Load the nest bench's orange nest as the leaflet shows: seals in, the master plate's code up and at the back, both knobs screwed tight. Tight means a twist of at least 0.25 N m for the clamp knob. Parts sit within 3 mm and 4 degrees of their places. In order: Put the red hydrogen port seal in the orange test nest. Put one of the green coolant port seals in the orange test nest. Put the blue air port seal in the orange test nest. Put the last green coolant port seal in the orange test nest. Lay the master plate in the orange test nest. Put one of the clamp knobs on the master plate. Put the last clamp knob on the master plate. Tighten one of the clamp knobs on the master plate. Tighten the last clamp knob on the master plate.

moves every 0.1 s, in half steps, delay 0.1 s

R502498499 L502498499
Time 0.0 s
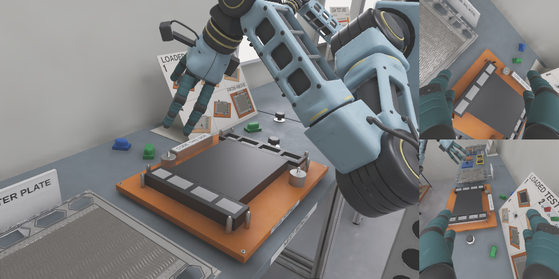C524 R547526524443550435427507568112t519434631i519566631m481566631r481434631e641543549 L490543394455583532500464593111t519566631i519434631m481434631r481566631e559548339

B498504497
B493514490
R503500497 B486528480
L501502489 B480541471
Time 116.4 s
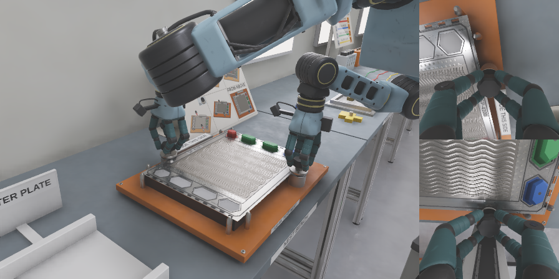C524 R559588423501600500557500582015t519484629i519515630m481514629r481485630e630552447 L478588438500600501434500575015t519515629i519484630m481485630r481515630e493521363

Lt499493498i501515494m501512495r501488495
R504498498500496500500t500506498i500490496m500491496r500510496 L504498500500498500500t500496499i500508498m500506498r500493498
R504498498500494500500t500501500i500499500m500501500r500499500 L504498500500496500500t500499500i500501500m500501500r500499500
R504498498500484500500t500498500i500502500m500502500r500498500 L504498500500484500500t500502500i500498500m500498500r500502500
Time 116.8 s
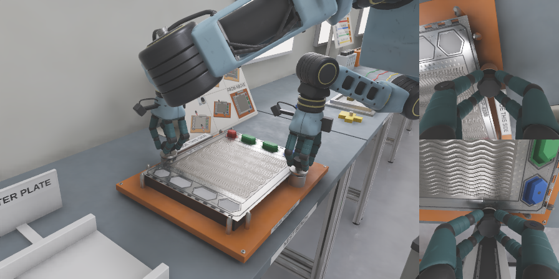C524 R559588423500600500557500582015t519484630i519515630m481514629r481484630e630552447 L478588438500600501434500575016t519516630i519484630m481485630r481516630e493521363

R504498498500468500500t500496500i500504500m500504500r500496500 L504500500500470500500t500504500i500496500m500496500r500504500
R504498498500440500500t499489500i500511500m500512500r500490500 L504500500500444500500t500511500i500488500m500489500r500511500
R502498499501408502500t499487501i500513501m500515501r500487501e481486552 L503500501500410500500t500513500i500487500m500487500r500513500
R502498499498382501500m500511501r500491501 L502498499500384500500t500509501m500491501r500509501
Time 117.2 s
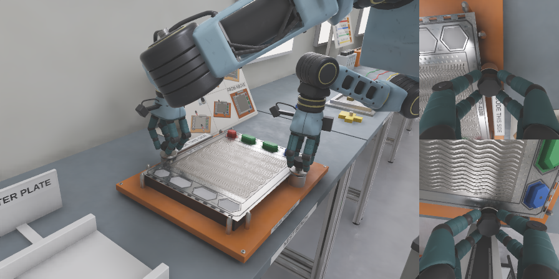C524 R560588422501600500544499590026t519479630i519521630m481519630r481479630e629552449 L479588438500600501423500564026t519522630i519479631m481480630r481520630e493521363

R501500502500370500500t500497501i500505501m500505501 L502498499500370500500t500503501i500496500
R501500502499364498500i500501500r500499500 L502498499500366500500
R503500501499364498500e468470566 L502498499499364498500
R504498500499362498500 L502498499499362498500
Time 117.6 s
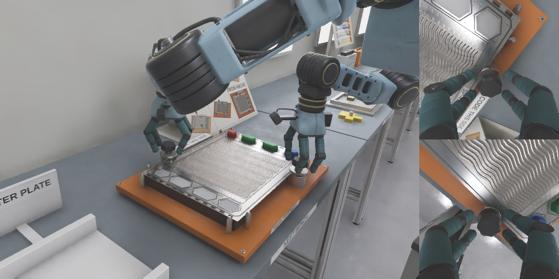C524 R559588422500600501476499597044t518470631i519530631m481530631r481471631e625548459 L478588438500600501400500500044t519530631i519470631m481471631r481529631e495524363

R503498501497362499500 L503498501500362500500
R503498501497362499500 L504500500500364500500
R503500501499364498500 L504498500500364500500
R502500499499364498500 L504498498500364500500
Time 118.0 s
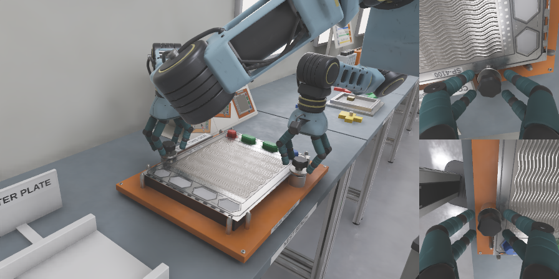C524 R560588422500600501414499551043t519471631i519529631m481530631r481471631e620543469 L478588438500600500430500429043t519530631i519470631m481471631r481530631e498528364

R502498499499364498500e464454543 L502498499500364500500
R502498499499364498500 L502500499500364500500
R503498501499364498500 L503500501500364500500
R503500501500364500500 L504498498500364500500
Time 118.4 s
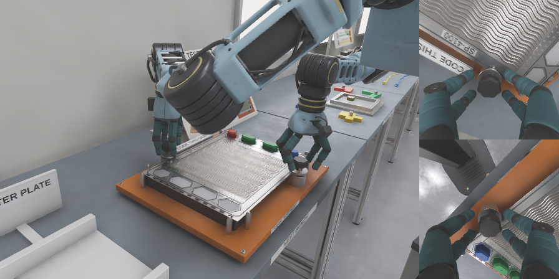C524 R559588422500600501403500474043t519471631i519529631m481530631r481471631e614536476 L478588438500600501501501400043t519530631i519470631m481471631r481529631e501532364

R503498501499364498500 L504498498500364500500
R502498499499364498500 L504498498500364500500
R502498499499364498500 L503498501500362500500
R502498499500364500500 L503498501500362500500
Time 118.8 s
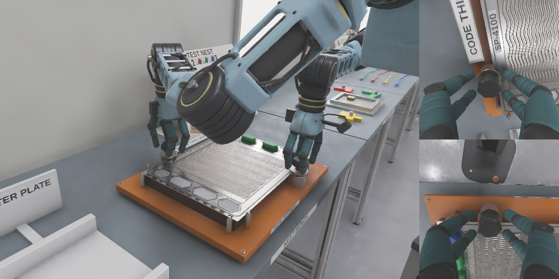C524 R560588422500600501450501413043t519471631i519529631m481530631r481471631e609528480 L478588438501600501571500430043t519530631i519470631m481471631r481529631e506537366

R503500501500364500500 L502498499498364501500
R503500501500364500500 L504500498498364501500
R503500501499364498500 L504498498498364501500
R503498501499364498500 L504500500500364500500
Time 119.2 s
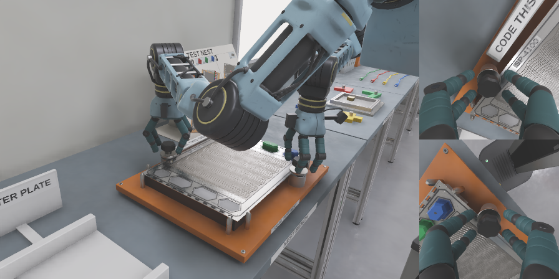C524 R559588422499600501526501403043t519471631i519529631m481530631r481470631e604521483 L478588438501600500600499502043t519530631i519470631m481471631r481529631e512542369

R504498500499364498500 L503498501500364500500
R504498498500362500500e472452504 L504498500498364501500
R504498498500362500500 L504498500498364501500
R503498501500364500500 L504498500498364501500
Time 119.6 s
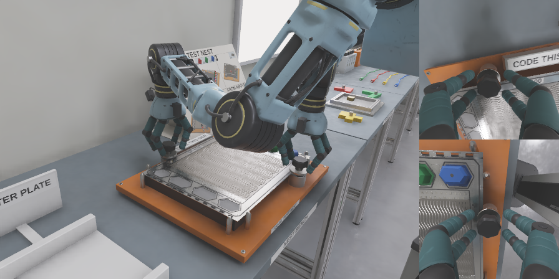C524 R560588422500600500587500450043t519471631i519529631m481530631r481470631e600514484 L478588438501600501569499572043t519530631i519470631m481471631r481529631e520546375

R503498501500364500500 L503498501498364501500
R503498501500388500500 L503498501498388501500
R502500499500428500500 L504498500498430501500
hold
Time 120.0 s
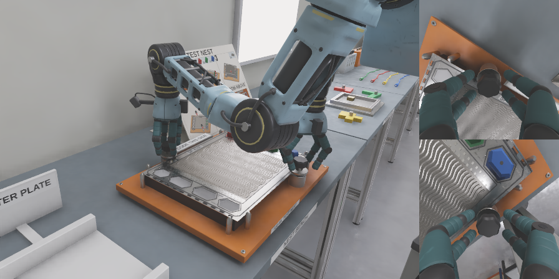C524 R559588422500600500597500524043t519471631i519529631m481530631r481470631e596507484 L478588438501600501500499600043t519530631i519470631m481471631r481529631e528549381

hold
hold
hold
R503498501500506500500t500506500i500495500m500494500r500506500 L503498501501506502500t500494500i500506500m500506500r500494500
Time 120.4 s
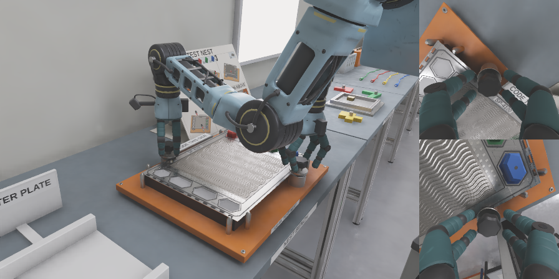C524 R559588422500600500592500538043t519471631i519529631m481530631r481470631e596506484 L478588438500600500486500599043t519530631i519470631m481471631r481529631e530549383

R504496500500516500500t500512500i500488500m500488500r500512500 L503498501501514502500t500488500i500512500m500512500r500487500
R504498500500538500500t500512500m500488500r500512500 L503498501500538500500t500488500i500512500m500512500r500487500
R504498498500564500500t500505500i500489500m500489500r500511500 L502498499500562500500i500511500m500510500r500492500e472494479
R502500499501592502500i500495500m500495500r500505500 L502498499500592500500t500495499i500507499m500507498r500493498
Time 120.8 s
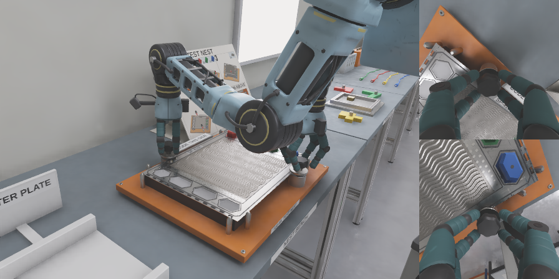C524 R560588422500600500595500530025t519480631i519521631m481521631r481479631e596507484 L479588438500600500494500600024t519520631i519479631m481480631r481520632e529549382

R503500501501614502500t500502499i500498500r500501500 L502498499500614500500t499491496i500514494m500513494r500486494
R503500501501626502500t500509497i500492497m500492497r500508497 L503498501500628500500t499486493i500522489m500520490r500478489
R503500501500632500500t500514495i500483493m500483493r500517493 L503498501500632500500t499486493i500522489m500520490
R503500501500634500500t500517493i500477489m500477489r500524489 L503496501502634499500t500487494i500521490r500481491
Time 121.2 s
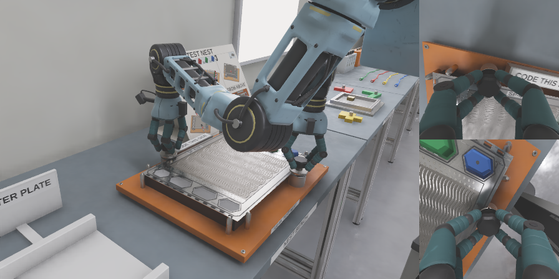C524 R559588422500600500596500472019t519482631i519517631m481516631r481483631e599512484 L478588438500600500551500586016t519516630i519483630m481485630r481514630e523547377

R504500500500634500500r500522489 L503496501502634499500e449472466
R504498500501634502500 L503496501502634499500t499488495m500519491
R504498500501634502500 L503494501503634501500
R504498500498634501500t499514495r500521490 L503496501503634501500
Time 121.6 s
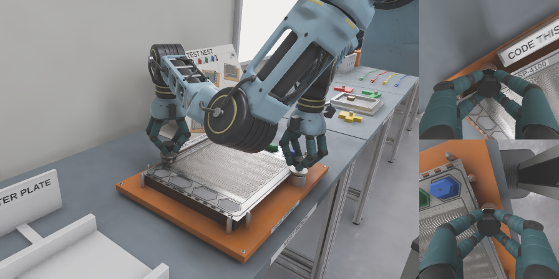C524 R559588422500600500550500413015t519485630i519515630m481515630r481485630e603518484 L478588437500600500596500526015t519515629i519484630m481486630r481514630e515543371

R504498500498634501500 L503496501500634500500
R504498500500634500500 L504496503500632500500
R504498500500634500500 L504496503500632500500
R504498500501634502500e524538482 L505496502502634499500
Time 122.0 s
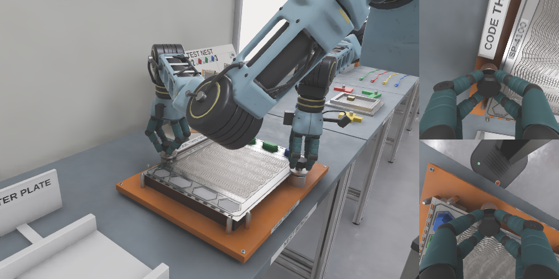C524 R559588422500600500475500403015t519485630i519515630m481515630r481485630e607526482 L478588438500600500587500452015t519515629i519484630m481486630r481514630e508539367

R506498499501634502500 L505496502500634500500
R506498499501634502500 L505496502500634500500
R504498500500634500500 L505496502500634500500
R504498500500634500500 L505496502500634500500
